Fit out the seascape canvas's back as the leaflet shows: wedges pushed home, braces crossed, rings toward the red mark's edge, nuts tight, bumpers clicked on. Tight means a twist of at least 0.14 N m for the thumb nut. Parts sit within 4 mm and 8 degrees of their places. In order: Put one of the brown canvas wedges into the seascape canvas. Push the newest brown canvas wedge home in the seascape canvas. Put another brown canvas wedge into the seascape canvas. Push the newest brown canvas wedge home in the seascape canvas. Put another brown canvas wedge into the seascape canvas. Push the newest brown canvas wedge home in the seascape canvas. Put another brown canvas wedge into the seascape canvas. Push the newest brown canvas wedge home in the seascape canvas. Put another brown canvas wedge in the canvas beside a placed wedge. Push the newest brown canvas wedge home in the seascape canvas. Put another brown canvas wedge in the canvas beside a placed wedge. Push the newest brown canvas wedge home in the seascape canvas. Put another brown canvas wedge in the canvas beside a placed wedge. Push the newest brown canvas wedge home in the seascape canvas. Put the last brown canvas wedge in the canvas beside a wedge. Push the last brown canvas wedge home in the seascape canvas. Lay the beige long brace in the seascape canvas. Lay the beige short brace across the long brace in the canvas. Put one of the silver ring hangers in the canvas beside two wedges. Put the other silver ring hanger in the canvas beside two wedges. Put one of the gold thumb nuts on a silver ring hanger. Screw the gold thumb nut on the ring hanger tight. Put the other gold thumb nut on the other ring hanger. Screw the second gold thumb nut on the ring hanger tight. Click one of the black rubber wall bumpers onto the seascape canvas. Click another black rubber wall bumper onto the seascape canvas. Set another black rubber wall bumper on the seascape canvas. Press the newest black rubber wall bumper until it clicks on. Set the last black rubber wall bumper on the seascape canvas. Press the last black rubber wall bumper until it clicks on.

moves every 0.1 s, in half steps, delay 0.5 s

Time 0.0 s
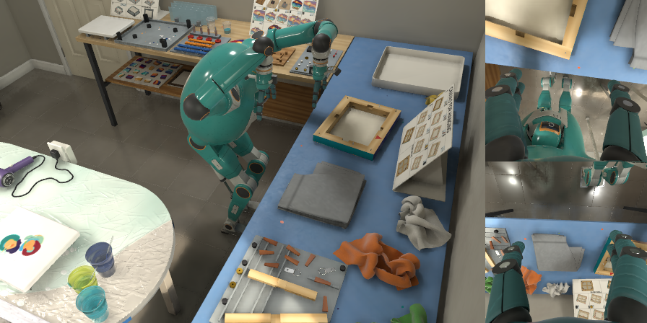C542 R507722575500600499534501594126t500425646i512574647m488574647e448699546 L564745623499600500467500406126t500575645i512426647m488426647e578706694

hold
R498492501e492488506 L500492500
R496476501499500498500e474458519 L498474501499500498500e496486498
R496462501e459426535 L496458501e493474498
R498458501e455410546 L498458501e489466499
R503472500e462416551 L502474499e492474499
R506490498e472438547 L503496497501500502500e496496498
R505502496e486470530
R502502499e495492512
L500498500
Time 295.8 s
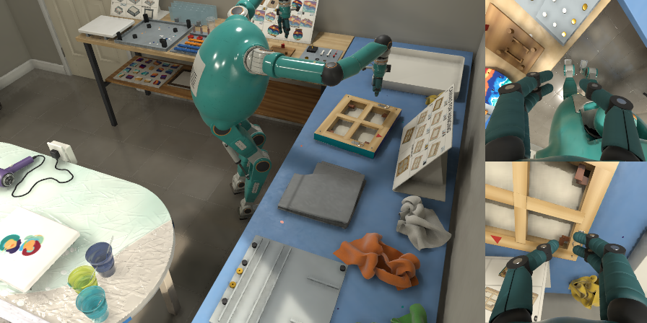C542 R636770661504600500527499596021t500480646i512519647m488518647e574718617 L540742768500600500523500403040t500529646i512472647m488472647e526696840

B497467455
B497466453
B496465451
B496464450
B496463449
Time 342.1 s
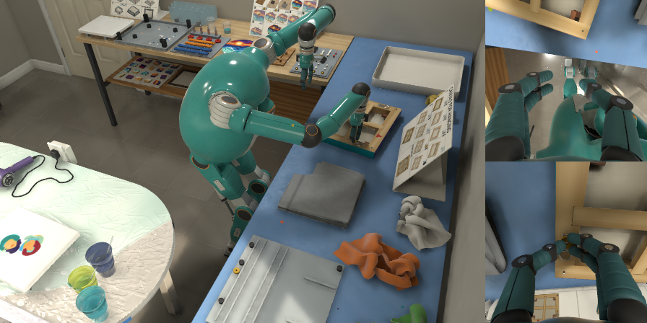C542 R601789604500600500544500590006t500489643i512511646m488512646e546745556 L553742644500600500466500406040t500529646i512472647m488472647e580696712

R501500502501384502500
R501500502501384502500
R501500502501386502500e501496502
R501500502501386502500
R500500503501384502500
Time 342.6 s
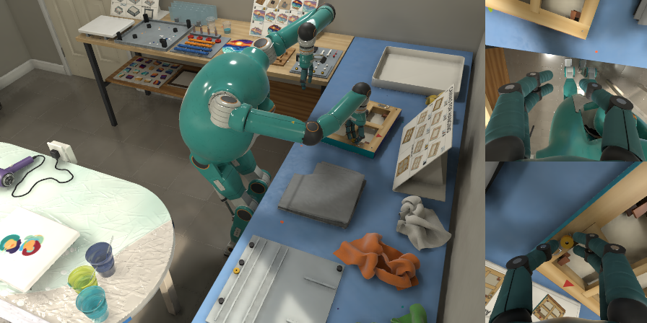C542 R602789604500600500457500590021t500480646i512518647m488518647e547741555 L553742644500600500466500406040t500529646i512472647m488472647e580696712

R501500502501384502500
R500500503501386502500
R498500501501386502500
R498500501500384500500
R498500501501386502500
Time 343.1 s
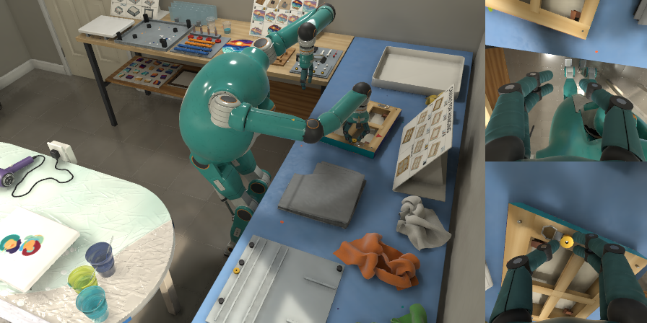C542 R602789604500600500400500502020t500481646i512518647m488518647e547738554 L553742644500600500466500406040t500529646i512472647m488472647e580696712

R498500501501384502500
R499500498501384502500
R497500500501386502500
R499500498501386502500
R499500498500386500500
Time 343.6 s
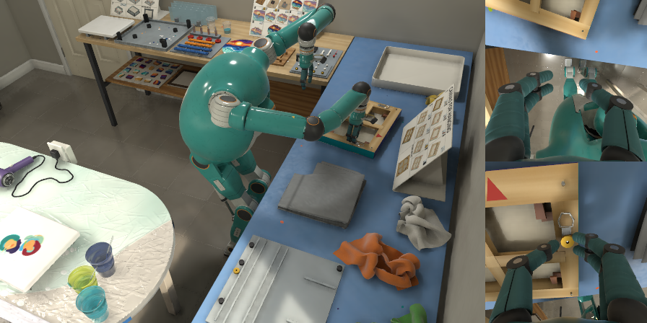C542 R602789605500600500453500412020t500481646i512518647m488518647e547735554 L553742644500600500466500406040t500529646i512472647m488472647e580696712

R499500498500384500500
R499500498500384503500
R500500500500386503500
R500500500501384502500
R500502497501384502500
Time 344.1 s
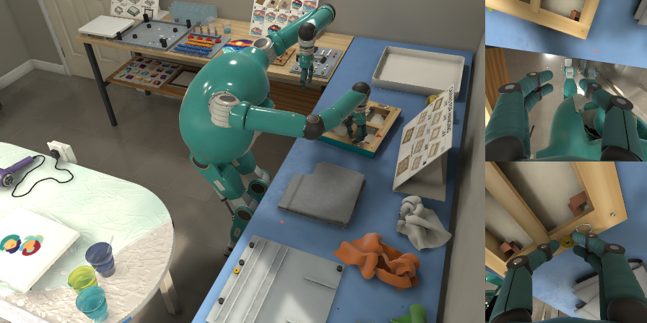C542 R601789605500600500557500418020t500481646i512518647m488518647e547733553 L553742644500600500466500406040t500529646i512472647m488472647e580696712

R500502497501392502500
R500500497500432500500
hold
R500500500
hold
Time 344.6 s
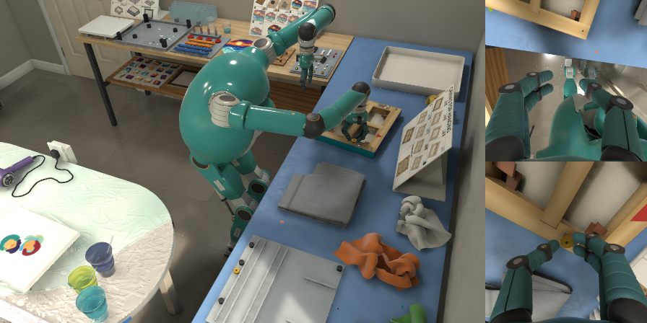C542 R601789604500600500599500514020t500481646i512518647m488518647e547731552 L553742644500600500466500406040t500529646i512472647m488472647e580696712

Rt500504500i500496500m500495500
Rt500505500i500495500
Rt500505500i500495500m500495500
R501502502t500505500i500495500m500494500
Rt500505500i500495500m500495500
R500500500t500501500i500495500m500494500
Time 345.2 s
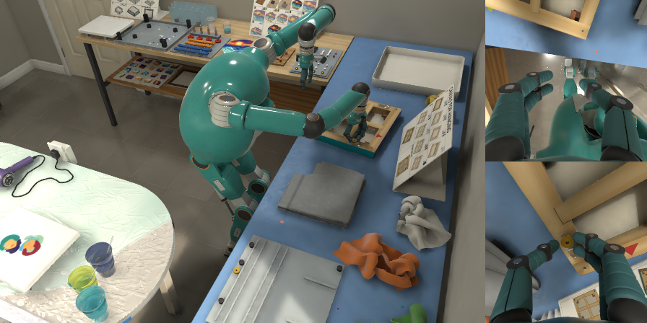C542 R601789604500600500586500552020t500481646i512517647m488518647e547730552 L553742644500600500466500406040t500529646i512472647m488472647e580696712

Ri500500499m500494500
R500504500t500502499i500498499m500496499
R498508501500508503500t500508497i500494498m500494497
R497510500498548501500t500509497m500494497e500514503
R496510501500592500500t500509497i500493498m500493497
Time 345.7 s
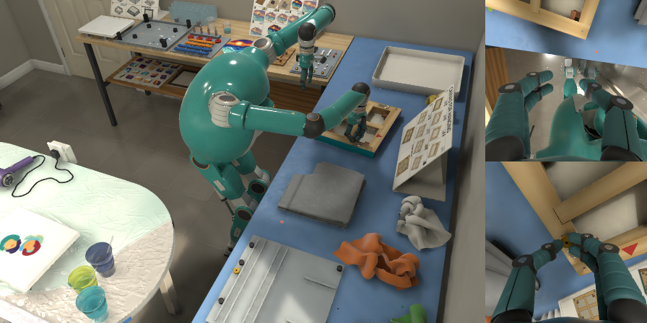C542 R601789604500600500586500552007t500487646i512511647m488511647e547730552 L552742644500600500466500406040t500529646i512472647m488472647e580696712

R497512500500612500500t500507497
R497512503500616500500t500507497i500493497m500491496
R497512503499616498500t500508497i500492497
R498512504500616500500
R500512503500616500500t500509496i500490496m500489495
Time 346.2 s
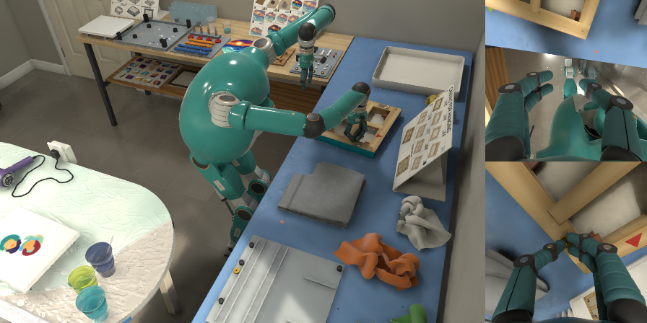C542 R601789604500600500596500529001t500491644i512509647m488510647e547731553 L552742644500600500466500406040t500529646i512472647m488472647e580696712

R500512503500616500500t500510496
R500512503500618500500t500511494i500489495m500488494
R500512503500618500500e500520506
R500512503499616498500t500512494i500488495m500486494
R500512503499616498500
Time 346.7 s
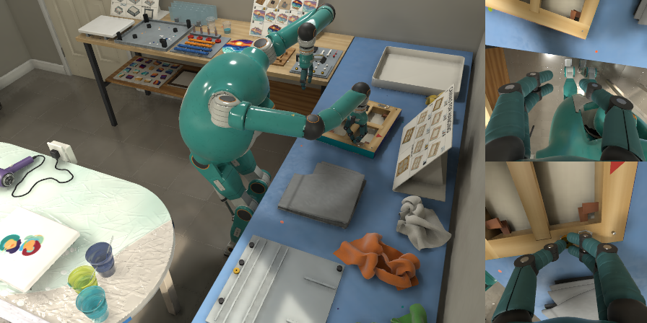C542 R601789604500600500570500429001t500492644i512509647m488510647e547733553 L552742644500600500466500406040t500529646i512472647m488472647e580696712

R500512503500616500500t500514493i500486494m500485493
R501512502500616500500
R501512502500616500500t500515492i500485493m500484492
R501512502500618500500
R501512502500618500500t500517491i500484492m500482492
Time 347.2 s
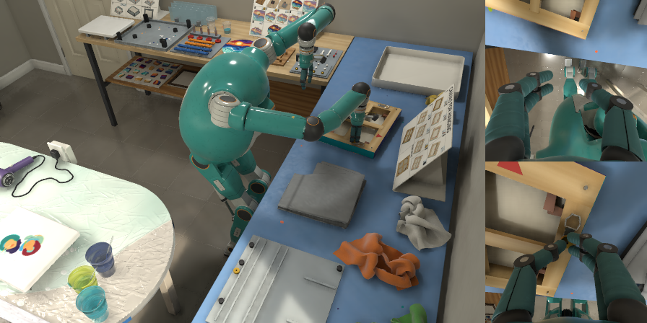C542 R602789604501600500468500405001t500492644i512510647m488511647e547735553 L552742644500600500466500406040t500529646i512472647m488472647e580696712

R501512502499616498500e497522505
R500512500499616498500t500518490i500483492m500481491
R500514500500616497500
R500514500499618498500t500520489i500481491m500480491
R500514500500616500500
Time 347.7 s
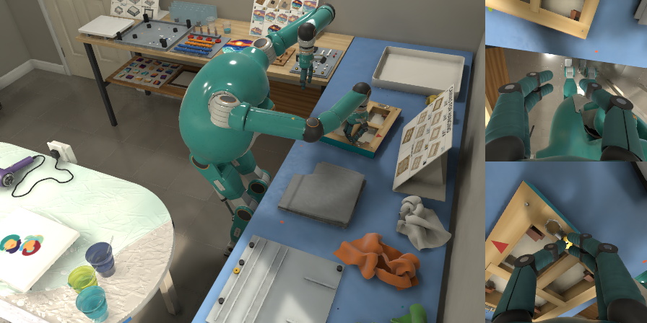C542 R602789604500600500401500486001t500492644i512510647m488511647e547737554 L552742644500600500466500406040t500529646i512472647m488472647e580696712

R500514500500616500500t500522488m500479490
R498514501499616498500t500522487i500480490
R497514500499616498500t500523487i500479490m500478489
R497514500500610500500t500524486e495528507
R497514500500570500500t500525485i500478489m500477488
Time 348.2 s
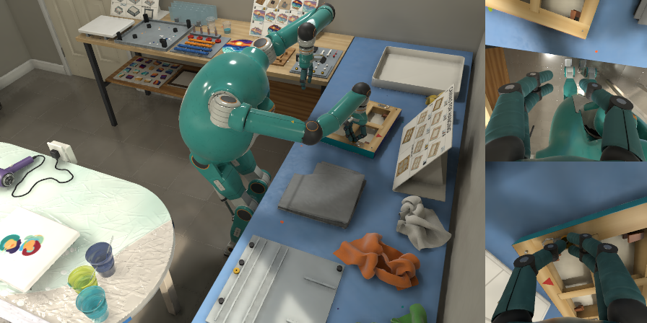C542 R602789604500600500442500582001t500492644i512509646m488510647e547741555 L552742644500600500466500406040t500529646i512472647m488472647e580696712

hold
hold
hold
Rt500522487i500480490m500479489
R497512500t500510494i500491495m500490494
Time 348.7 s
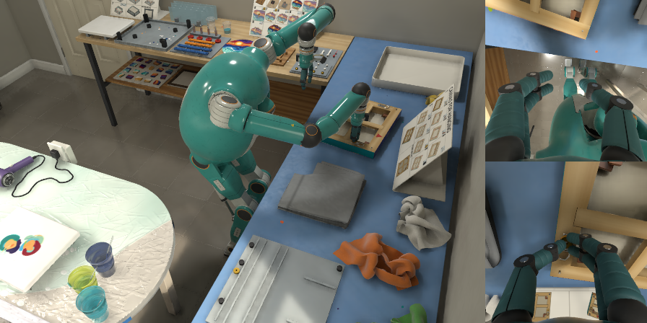C542 R602789604500600500540500592001t500491644i512509646m488510647e546745556 L552742644500600500466500406040t500529646i512472647m488472647e580696712

R497506500t500496500i500504499m500503499
R497502500500494503500t500490502i500508501m500508500
R500500500500452503500t500488502i500509501m500508500
R500500500500408500500t500488503m500508501
R502500499501390502500t500495501i500503500m500503500
R503500500501386502500t500499500m500500501
R503500500501386502500t500502500m500499500
R501502502501384502500
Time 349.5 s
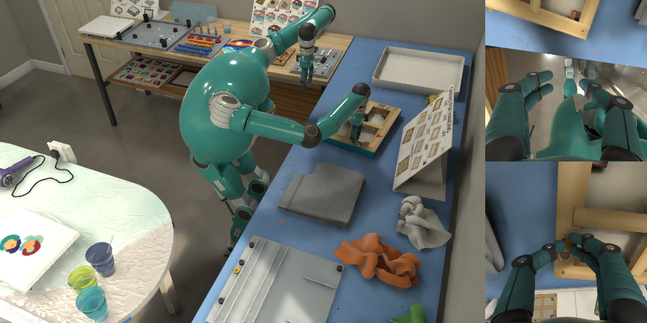C542 R601789604500600500537500593010t500487644i512513646m488514646e546745556 L553742644500600500466500406040t500529646i512472647m488472647e580696712

R501500502501386502500
R501500502501386502500
R501500502501386502500
R501500502501384502500
R501500502500386500500
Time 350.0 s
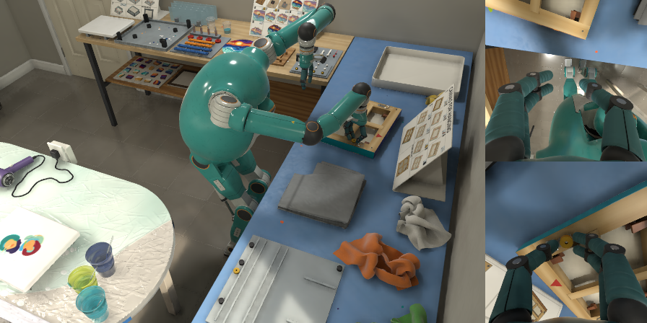C542 R602789604500600500438500578020t500480646i512518647m488518647e547741555 L553742644500600500466500406040t500529646i512472647m488472647e580696712

R498500501501386502500
R498500501501386502500
R498500501501384502500e500498500
R498500501501384502500
R498502501501386502500
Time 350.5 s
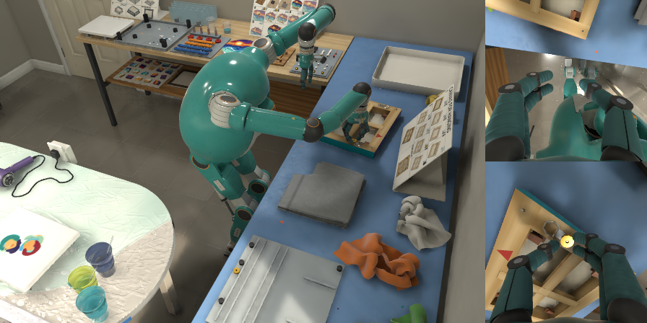C542 R602789605500600500402500480019t500481646i512518647m488518647e547737555 L553742644500600500466500406040t500529646i512472647m488472647e580696712

R498500501501384502500
R497500500501384502500
R499500498501386502500
R499502498500386500500
R499500498500386500500
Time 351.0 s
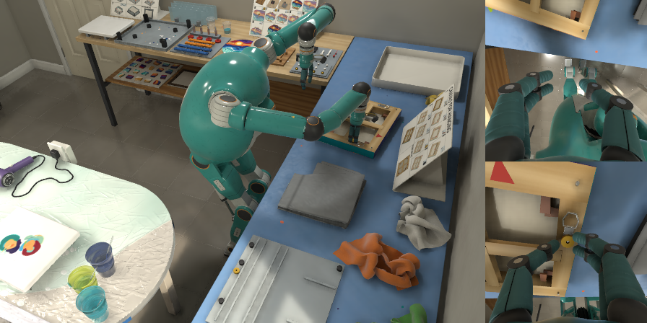C542 R602789605500600500473500404019t500481646i512518647m488518647e547735554 L553742644500600500466500406040t500529646i512472647m488472647e580696712

R499500498501386502500
R500500497500386503500
R500500497500384503500
R500500497501384502500
R500502497501394502500
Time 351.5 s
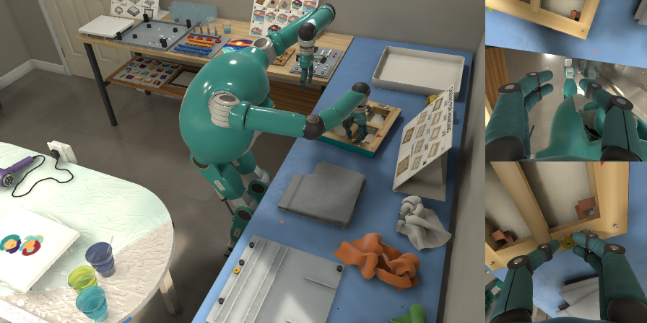C542 R601790605500600500574500432019t500481646i512518647m488518647e547733553 L553742644500600500466500406040t500529646i512472647m488472647e580696712

R500502500501434502500
R500500500500476500500
R500500500
hold
Rt500505500i500496500m500496500
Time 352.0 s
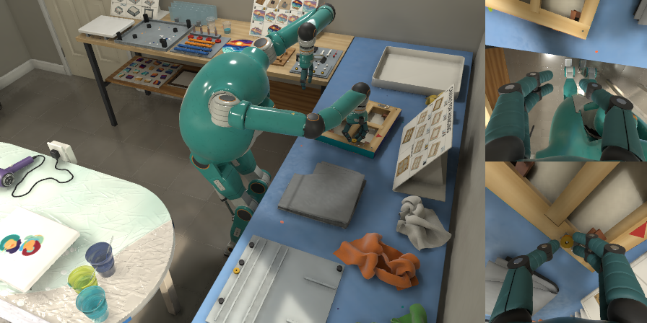C542 R601789604500600500594500534019t500481646i512518647m488518647e547731552 L553742644500600500466500406040t500529646i512472647m488472647e580696712

Rt500506500i500495500m500495500
Rt500506500i500495500m500495500
R500498500i500495500m500495500
Rt500501499i500495500m500495500
R500500500t500500499i500495500m500494500
Ri500494500m500499500
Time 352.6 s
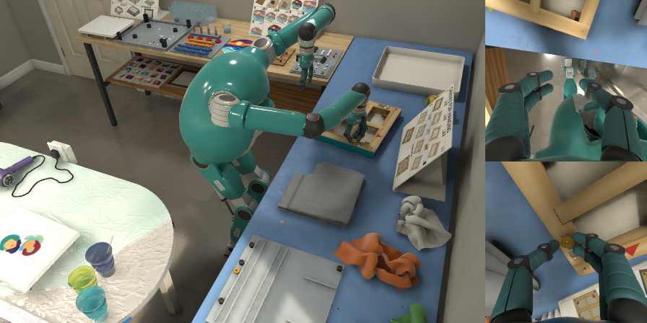C542 R601790604500600500586500552018t500482646i512517647m488517647e547731552 L553742644500600500466500406040t500529646i512472647m488472647e580696712

R499504498i500494500
R499508498500508500500t500505498i500495498m500494498
R497510500500548500500t500516493i500487494m500486494
R497512500498592501500t500525487i500480489m500478490e500518503
R497512500498612501500t500524485i500479488m500476487
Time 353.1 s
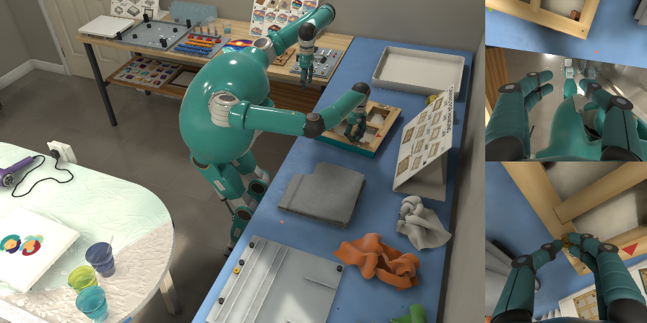C542 R601789604500600500586500551007t500486645i512510647m488511648e547731552 L553742644500600500466500406040t500529646i512472647m488472647e580696712

R496512501500616500500
R496512501500618500500
R496512501500616500500
R497512503498616501500t500524486
R497512503498618501500
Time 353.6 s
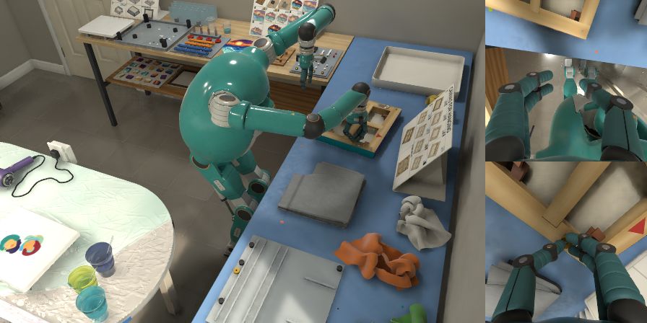C542 R601789605500600500600500508001t500490644i512508647m488510647e547732553 L552742644500600500466500406040t500529646i512472647m488472647e580696712

R497512503500618500500
R498512504500616500500
R498512504500616500500
R498512504502616499500e500518503
R498512504502616499500e498522504
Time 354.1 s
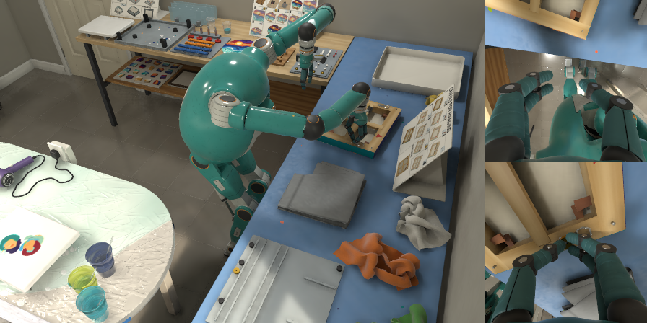C542 R602789604500600499552499414001t500491644i512508647m488510647e547733553 L552742644500600500466500406040t500529646i512472647m488472647e580696712

R501512504500616500500e498522507
R501512504500616500500e500516506
R501512504499616498500e498518504
R501512504499616498500e498516504
R501512502499616498500
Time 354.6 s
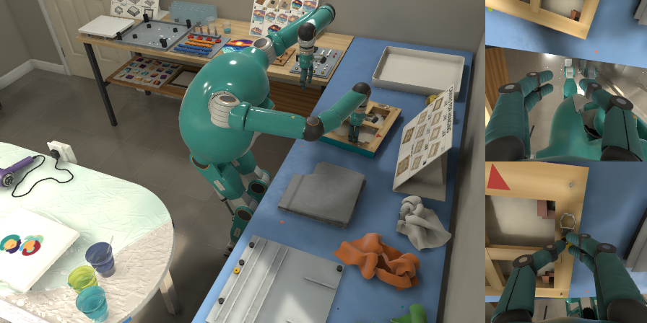C542 R602789604500600500447500415001t500491644i512508647m488511647e547735554 L552742644500600500466500406040t500529646i512472647m488472647e580696712

R501512502500616497500
R501514502499616498500
R501514502499618498500
R500514500499618498500
R500514500499616498500
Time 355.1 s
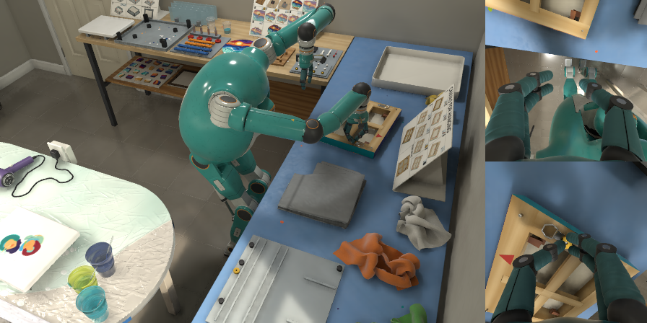C542 R602789604500600500400500508001t500491644i512508647m488511647e547738555 L552742644500600500466500406040t500529646i512472647m488472647e580696712

R500514500499616498500e495526507
R499514498499618498500e497528508
R499514498500610500500e495524507
R499514498498568501500
R499514498498524501500
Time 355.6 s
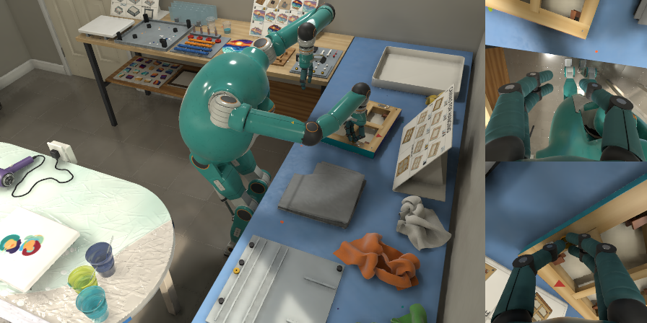C542 R601789604500600500462500592001t500491644i512508647m488510647e547741555 L552742644500600500466500406040t500529646i512472647m488472647e580696712

hold
hold
R497512497m500476488
Rt500517491i500486493m500483492
R497506497t500503498i500499498m500497497
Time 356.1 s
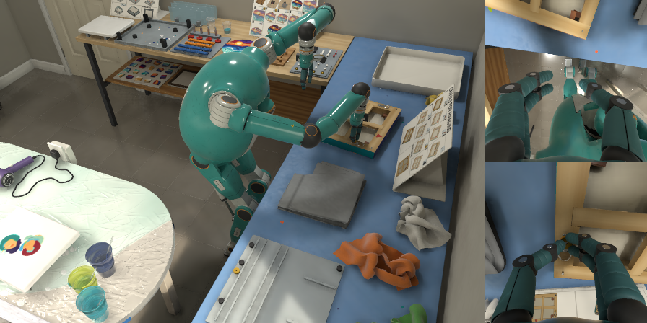C542 R601789604500600500544500590001t500490644i512508646m488510647e546746557 L552742644500600500466500406040t500529646i512472647m488472647e580696712

R497502497500494503500t500492501i500509500m500506499
R499502498500456503500t500490502i500510500m500508500
R500500500501418502500t500488503i500511501m500508501
R502500499501400502500t500494502i500505501
R502500499501396502500t500499500i500501500m500501500
R503500500501396502500i500499500
R503500500501396502500
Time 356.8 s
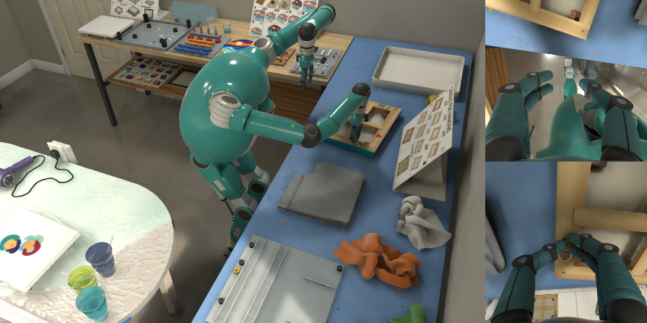C542 R601789604499600500539500592007t500488644i512511646m488513646e546746556 L553742644500600500466500406040t500529646i512472647m488472647e580696712

R501502502501398502500m500499500
R501500502501398502500
R501500502503396500500
R501500502503396500500
R500500503501396502500
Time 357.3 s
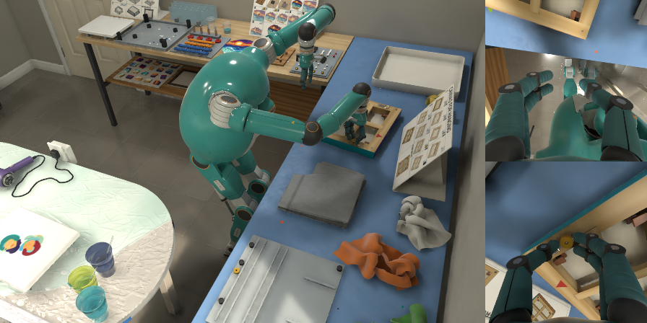C542 R602789604499600500447500585020t500481645i512518647m488518647e547741555 L553742644500600500466500406040t500529646i512472647m488472647e580696712

R501500502500398500500
R500502500500396500500
R498502501501404502500
R498502501501440502500e500504500
hold
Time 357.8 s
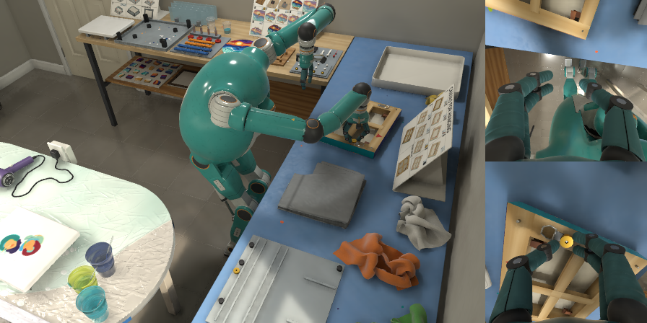C542 R602789604499600500400499503020t500481645i512518647m488518647e547738554 L553742644500600500466500406040t500529646i512472647m488472647e580696712

hold
hold
R502500499t500505500i500495500m500495500
R504500499
Rt500505500i500495500m500495500
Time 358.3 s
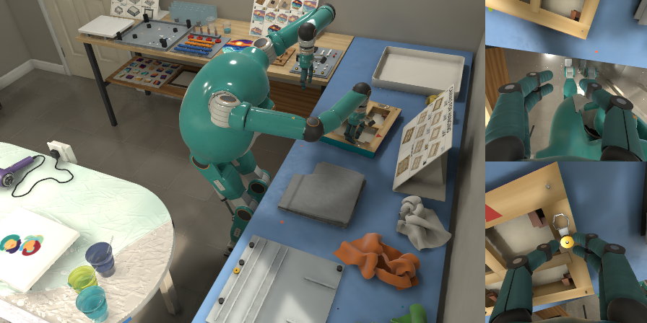C542 R602790605499600500426500433020t500481645i512518647m488518647e547736554 L553742644500600500466500406040t500529646i512472647m488472647e580696712

Rt500505500i500495500m500495500
Rt500505500i500495500m500499500
Rt500500501i500495500m500500499
R500504500t500499500i500494500
R500508500499506498500i500493499
R500510500499544498500t500507498i500494498m500496499
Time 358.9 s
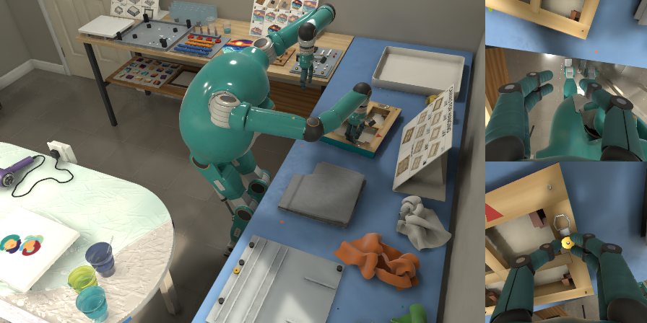C542 R602790605499600500426500433011t500486645i512513647m488514647e547737555 L553742644500600500466500406040t500529646i512472647m488472647e580696712

R500512500500584500500t500508497i500495497m500495499
R500512500500600500500
R500510500500606500500i500495498
R498510501500606497500t500506498i500494498
R500510503499606498500t500504499i500495498
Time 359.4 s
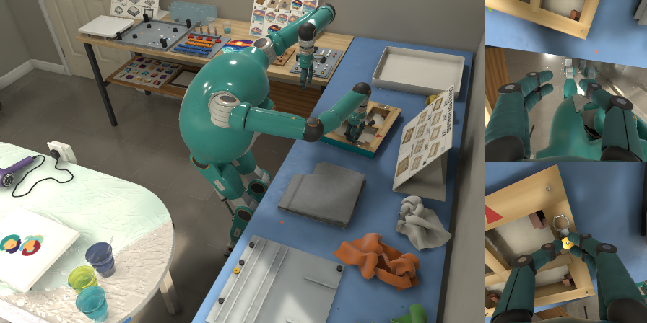C542 R602790604500600499421500438008t500487646i512510648m488514646e547737554 L552742644500600500466500406040t500529646i512472647m488472647e580696712

R501512502500606500500t500504499i500494498m500494499
R501512502502606499500e497524505
R500512503499604498500t500505498i500493497m500493498e497526505
R501512502499606498500
R501512502499606498500t500507497i500492496m500492497
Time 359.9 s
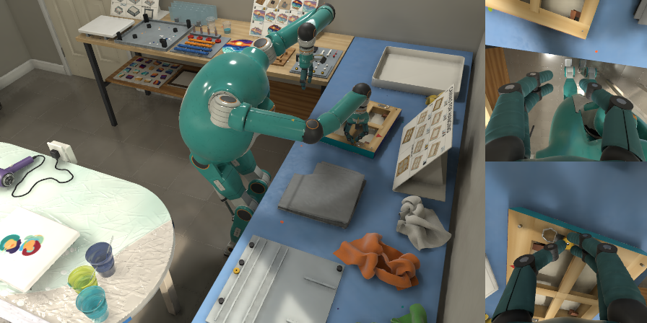C542 R602790604500600500404501528002t500492644i512509647m488514646e547739554 L552742644500600500466500406040t500529646i512472647m488472647e580696712

R501512502499606498500
R501512502500608497500t500509496i500491496m500491497
R503512500500598497500
R503512500500562500500t500511495i500490495m500490496
hold
